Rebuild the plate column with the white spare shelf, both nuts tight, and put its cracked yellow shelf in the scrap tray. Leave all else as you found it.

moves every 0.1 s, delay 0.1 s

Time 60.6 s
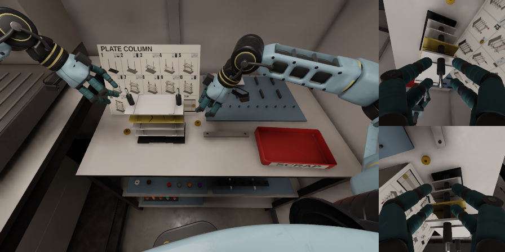C552 R512595345461591514472503404028t518478631i519522631m481522631r481478631e602550304 L440581345548586518465500594028t518522631i519478631m481478631r481522631e387543263

R473467498503508514500 L504503499
R483479498502505509500 L503502499501498497500
L502501499
hold
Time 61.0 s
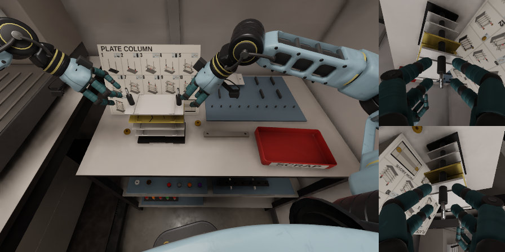C552 R502584345449583521462501407028t518478631i519522631m481522631r481478631e601548305 L442582345553582521462500593028t518522631i519478631m481478631r481522631e386545261

R499498499
R500499499500500501500
hold
hold
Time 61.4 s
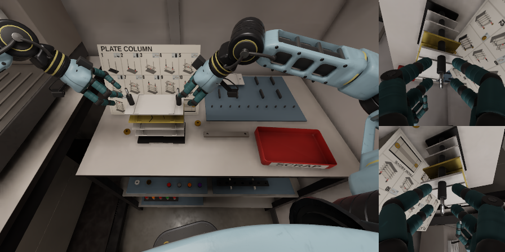C552 R501582345448582522461500408028t518478631i519522631m481522631r481478631e601548305 L442582345553582522461500592028t518522631i519478631m481478631r481522631e386545261

hold
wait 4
R495503501 L507502501
R488506504 L514505504
R477511508 L524510508500501500500
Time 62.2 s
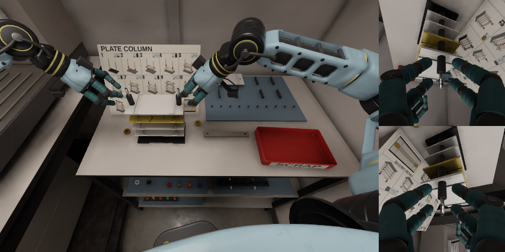C552 R501583345447582522462500408028t518478631i519522631m481522631r481478631e601548305 L442583345553582522461500592028t518522631i519478631m481478631r481522631e386545261

R470513512 L531513512e516500521
R472513511 L529512511
R478510508t500506500i500494500m500494500r500505500 L523509508t500495500i500506500m500506500r500495500
R487505504t500510500i500489500m500490500 L514505503t500489500i500510500m500510500
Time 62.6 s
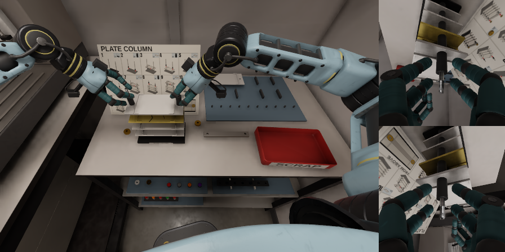C552 R493586348447582522462500408028t518478631i519522631m481522631r481478631e593549310 L450586348553582521462500593028t518522631i519478631m481478631r481522631e390545266

R492502500t500505500i500490500m500495500r500505500 L509502500i500505500m500505500r500495500
Rt500505500i500495500m500495500r500505500 L504501499t500495500i500505500m500506500r500495500
Rt500500499i500500499m500496500r500505500 Lt500501500i500500499m500504500r500495500
Rt500502499i500498499m500499499r500501499 Lt500498499i500502499m500502499r500499499
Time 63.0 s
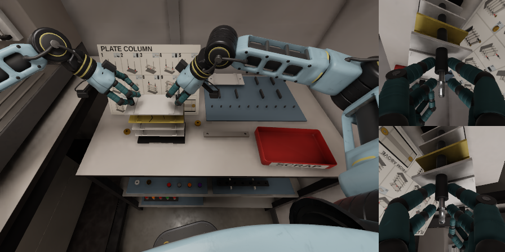C552 R489588349447582522462500408015t519484632i519515632m481515631r481484631e590550312 L454588350553582522462500593015t518515632i519484631m481485631r481516631e392546268

R500500500t500505498i500491497m500494498r500505498 Lt500494498i500508498m500506498r500494498
Rt500509497i500485495m500490495r500510496 Lt500490496i500513495m500510495r500490495
Rt500510496i500483493m500487494r500513494 Lt500489496i500516494m500513494r500488495
Rr500510496 Lm500509496
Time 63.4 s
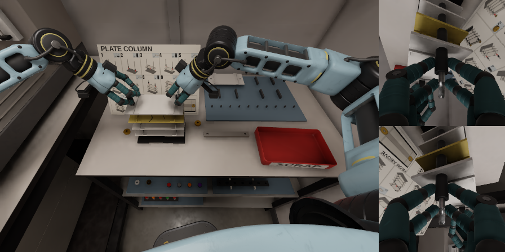C552 R489588349447582522462500408013t519485631i519514631m481510629r481489630e590550312 L454588350553582522462500593013t518514631i519485631m481491630r481511629e392546268

Rm500494497
Rm500495498r500505498
hold
L500499499
hold
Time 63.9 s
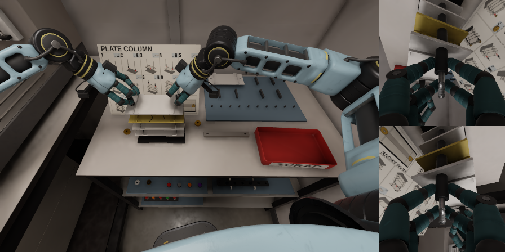C552 R489588350447582522461500408012t519486630i519514631m481506628r481493628e590550312 L454588350553582522462500593012t518513631i519485631m481495628r481507628e392546268

hold
R500493499 L500492499
R500484499 L500484499
R500468499 L500468499
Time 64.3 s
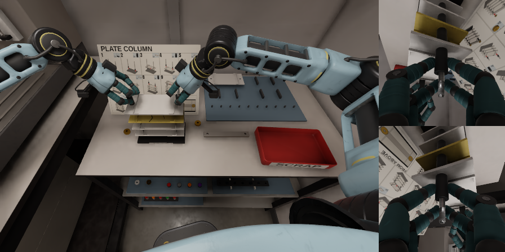C552 R489587350447582522461500408012t519486630i519514631m481506628r481493628e590550312 L454587350553582522462500593012t518513631i519485631m481495628r481507628e392546268

R500455499 L500456499
R500447499e493478502 L500448498
R501447498 L500448498
R506461497 L495460497
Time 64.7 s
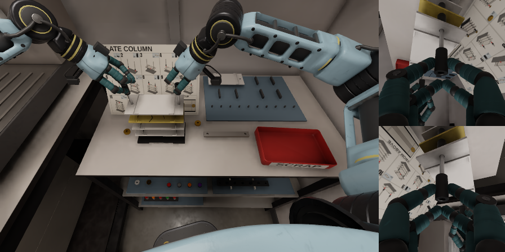C552 R489574350447582522461500408012t519486630i519514631m481506628r481493628e589545312 L453574350553582522462500593012t518513631i519485631m481495628r481507628e393541268

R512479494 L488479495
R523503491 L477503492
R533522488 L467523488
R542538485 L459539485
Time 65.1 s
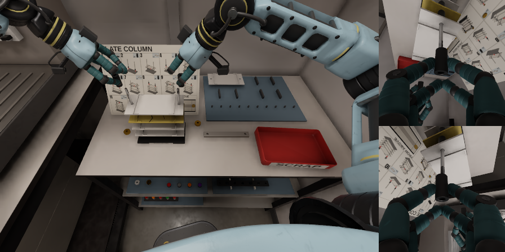C552 R493568348447582522461500408012t519486630i519514631m481506628r481493628e591542311 L449568348553582522462500593012t518513631i519485631m481495628r481507628e392538267

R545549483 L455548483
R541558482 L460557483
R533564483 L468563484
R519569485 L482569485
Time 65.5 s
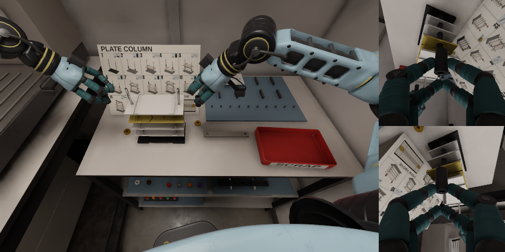C552 R507584344447582523461500408005t519489629i519510630m481506628r481493628e604548302 L436583344554582522462500593012t518513631i519485631m481495628r481507628e385545260

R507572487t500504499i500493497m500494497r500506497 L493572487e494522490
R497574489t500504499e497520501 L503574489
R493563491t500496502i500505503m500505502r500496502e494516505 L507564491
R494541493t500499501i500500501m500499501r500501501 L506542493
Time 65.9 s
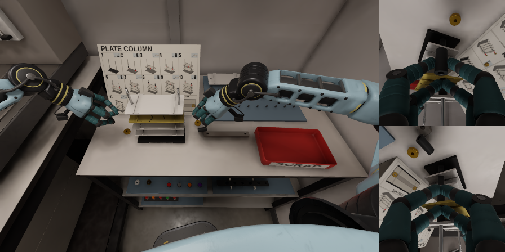C552 R509606340447582522462500408000t519492628i519504627m481506628r481493628e609555297 L433606340554582521462500593012t518513631i519485631m481495628r481507628e382552255

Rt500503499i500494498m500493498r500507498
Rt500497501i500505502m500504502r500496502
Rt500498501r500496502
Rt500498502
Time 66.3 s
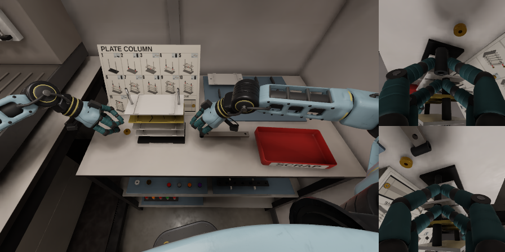C552 R508614339447582522462500408000t519490630i519506629m481507629r481492629e608557298 L435614339553582522462500593012t518513631i519485631m481495628r481507628e383555255

hold
R500500500500499500500t500490501i500511501m500511501r500489501 L500500499
R501502501500497499500t500480500i500521500m500521500r500479500 L501502499
R501505503499494497500m500519500 L502506498
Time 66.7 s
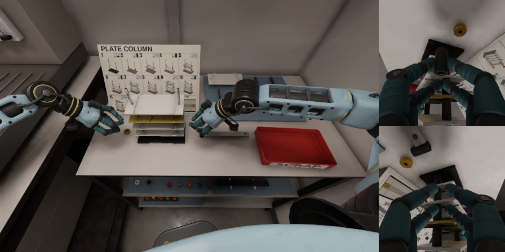C552 R508614339447582522462500408014t519484631i519515631m481515631r481485631e607557298 L435614339553582522462500593012t518513631i519485631m481495628r481507628e383555255

R502510507499490493500m500513500 L503513497
R503515511498485490500i500506500 L504520497
R503518514498481488500r500498500 L505527496
R503520515498479487500 L505531496
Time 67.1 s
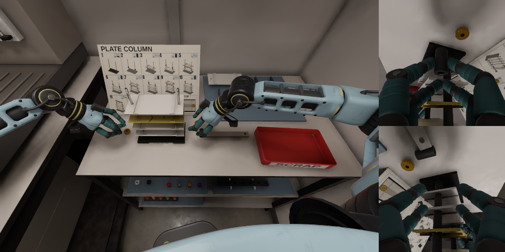C552 R509617342451586515473501404046t519469631i519531631m481531631r481469631e605558301 L435618339553582522462500593012t518513631i519485631m481495628r481507628e383557255

R503520515498479487500 L505530496
R503518513498481488500 L505526496
R503514510498485490500 L504519496
R502509507499490493500 L503513497
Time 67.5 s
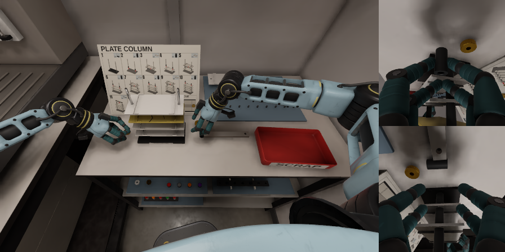C552 R510624346461592502495501400046t519469631i519531631m481531631r481469631e598559307 L437628338553582521462500593012t518513631i519485631m481495628r481507628e384560256

hold
hold
hold
hold
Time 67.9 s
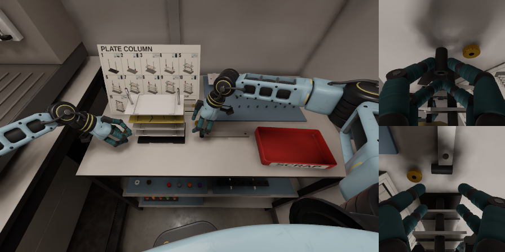C552 R510626347466594499502500400046t519469631i519531631m481531631r481469631e594560309 L438630337553582522462500593012t518513631i519485631m481495628r481507628e384562256

R501505499500501500500 L500502499
R501512499500503500500 L500504499
R501523500 L500507498
R501530500501503500500 L500508498
R501530499 L500508498
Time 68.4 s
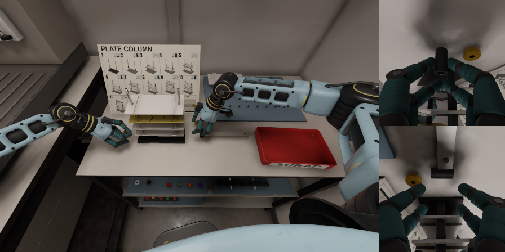C552 R510629348466594500500500400046t519469631i519531631m481531631r481469631e594561309 L438631337553582522462500593012t518513631i519485631m481495628r481507628e384562256

R501525499 L500507499
R501515498
L500502499
hold
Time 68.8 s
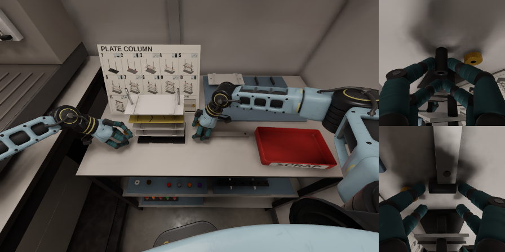C552 R510638348466594501498500400046t519469631i519531631m481531631r481469631e592564309 L437634337553582522462500593012t518513631i519485631m481495628r481507628e385563257

Rt500506500i500494500m500494500r500506500 Lt500493498i500512495m500504498r500496498
Rt500501500i500498500m500498500r500502500 Lt500498499i500504498m500501499r500499499
Rt500505499i500492499m500492499r500507499 Lt500501500i500499500m500499500r500501500
Rt500508498i500486497m500487497r500513497 Lt500503500i500497500m500497500r500503500
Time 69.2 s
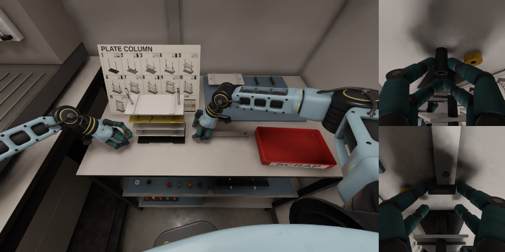C552 R511638348466594501498500400042t519472631i519530631m481528631r481471631e593564309 L437634337553582522462500593013t518514631i519484631m481494628r481508628e385563257

Rt500511497i500483496m500484496r500516496 Lt500505500i500495500m500495500r500505500
Rt500509498i500485496m500487496r500514496 Lt500508500i500492500m500489502r500510502
Rt500508499i500489498m500493499r500507499 Lt500506500i500495500m500488502r500510502
Rt500504500i500494499m500502501r500498501 Lt500503500i500498500m500490502r500509502
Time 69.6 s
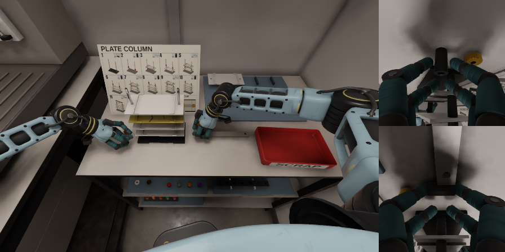C552 R511638348466594501498500400030t519476630i519523630m481513627r481486627e593564309 L437634337553582522462500593026t518520631i519478631m481487629r481514629e385563257

Rt500503500i500495499m500505502r500494502 Lm500493502r500506502
Rr500495502
Ri500495499
hold
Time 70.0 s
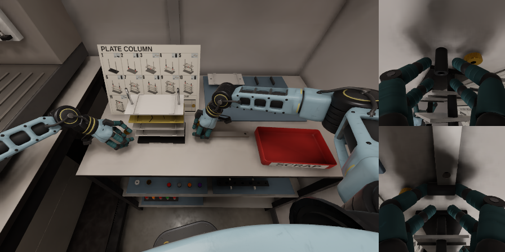C552 R511638348466594501498501400031t519476630i519523630m481517629r481482629e593564309 L437634337553582522462500593028t518522631i519477631m481479631r481521631e385563257

Lm500499500
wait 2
R500494499 L500497499
R500487499 L499494498
R500478498500499500500 L497487498
R501474496500497500500 L495481497t500502500i500498500m500498500r500503500
R503480492500492500500 L493473496500500501500
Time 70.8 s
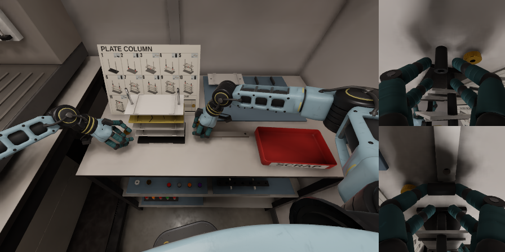C552 R511635347466594501498501400031t519476631i519523630m481517629r481482630e593563309 L437633337553582522462500593028t518522631i519477631m481478631r481522631e384563256

R506489488500487500500 L492466497r500502500
R508497483500482500500e506495497 L493460499499501504500
R510500480500478500500 L495457502498503505500
R511502478500476500500 L497455505497504507500
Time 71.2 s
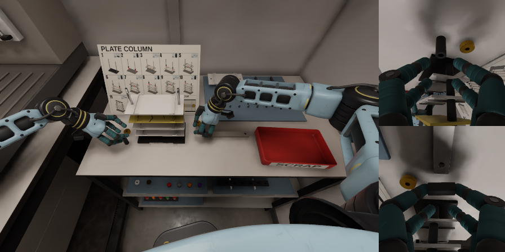C552 R512630345466594497510501400031t519476631i519523630m481517629r481482630e595561308 L435623337552583522462500593032t518524631i519476631m481476631r481524631e382559254

R511503478500475500500 L498454506497504508500
R511504477499475500500t500505499i500493499m500499500r500502500 L499454507497504509500
R511504477499475499500t500504499i500495499m500500501r500500499 L499454507497504510500e510476517
R511503477499475499500t500505499i500493499m500499500r500501500 L499454507497505510500e511476517
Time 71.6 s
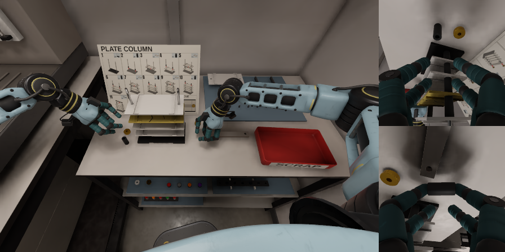C552 R515631338468594489535501407031t519476631i519523630m481517629r481482630e597561306 L433609338546587517466499594032t518524631i519476631m481476631r481524631e383553256

R510503477500475500500t500506499i500491498m500497499r500502499 L499454507497505510500e513474518
R510503477500475500500i500489497m500496498r500504499 L499454507497505509500
R510503477500475500500t500505499i500491498m500498500r500502500 L499454507497504509500
R510503477500475500500t500503500i500494499m500503501r500498501 L499455506498504509500
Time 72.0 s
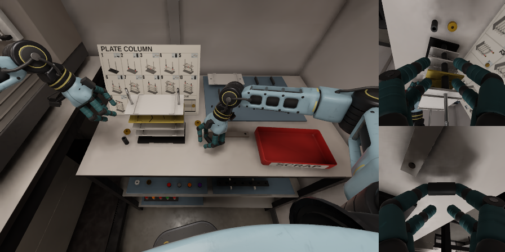C552 R518632332472594481557501418030t519477631i519523631m481516629r481483629e599561305 L433597340538591513470499595032t518524631i519476631m481476631r481524631e387545261

R510503477500475500500t500503499 L499458506498504509500
R510503478500476500500 L499463505498504508500
R509503480500478500500m500501500 L499469504498503506500
R507503484499483500500 L499478503499502504500
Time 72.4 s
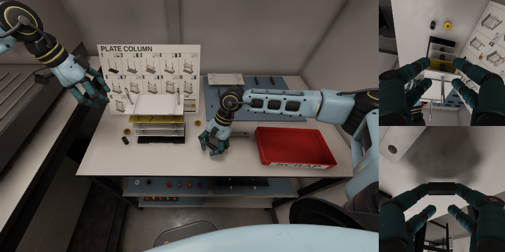C552 R522633324479594474579501439031t519476631i519523631m481517629r481483630e600561305 L432581343529595508475499597032t518524631i519476631m481476631r481524631e391538266

R505502488499488500500 L499485502499501503500
L500492500
hold
hold
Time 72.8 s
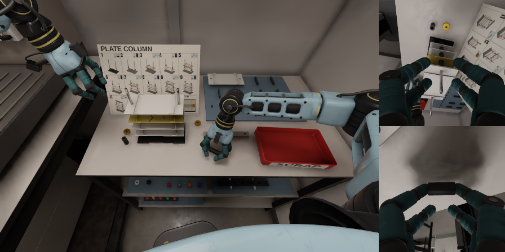C552 R524634319483594470588501452031t519476631i519523631m481517629r481482630e600562304 L431576344525597506477500597032t518524631i519476631m481476631r481524631e394535268

R500499498500499499500
hold
hold
hold
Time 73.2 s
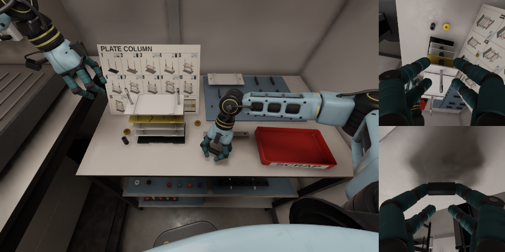C552 R524634319484594470588500453031t519476631i519523631m481517629r481482630e600562304 L432575344525597506477500597032t518524631i519476631m481476631r481524631e394535269

R500504499
R500508499
R500510499
R500510499t500503500i500495499
